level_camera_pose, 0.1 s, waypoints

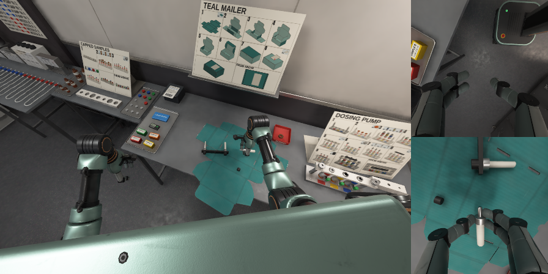R 213 743 395, -3 100 0, 3 0 100, 11, tips 0 -15 145, 12 12 146, -12 14 147. L -341 648 238, 0 100 0, 13 0 -99, 37, tips 0 28 146, 12 -26 147, -12 -26 146. Base. Head -7 57. Camera 807, 0 84 54, 100 0 0
R553686349497600500503500600011t500500500i500500500m500500500 L415662310500600500513500401037t500500500i500500500m500500500 B500500500 E500500

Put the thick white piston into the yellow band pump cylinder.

R564677344515599498489503599000t500513495i500491497m500486495 L415662309500600500513500401036m500501500 B500499500
